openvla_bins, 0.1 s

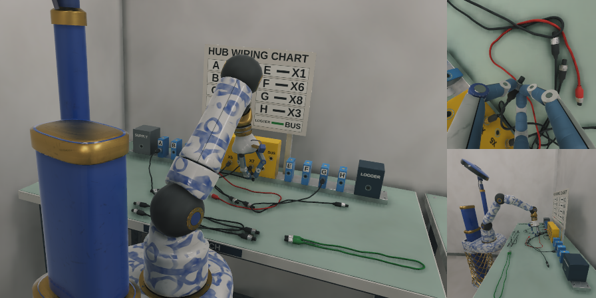R 91 89 1269, 17 93 32, -98 18 0, 7, tips 0 -17 145, 0 5 145, -11 6 143. Base. Camera 545, 6 -95 -31

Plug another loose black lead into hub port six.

130 130 127 120 103 119 0 128 128 128 128 128 128 128 128 128 128 128 128
